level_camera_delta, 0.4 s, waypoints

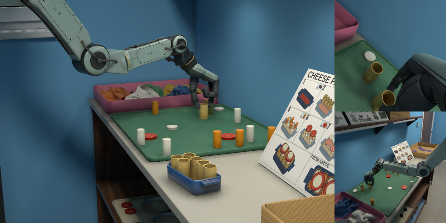R 129 438 1994, 0 100 0, 92 0 40, 17, tips 20 31 149, 21 80 151, 8 52 89, -13 48 79. Base. Camera 501, 0 23 97, 100 2 0

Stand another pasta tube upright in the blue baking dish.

R500500500500500500484t500509498i501490497m500500496r500500497
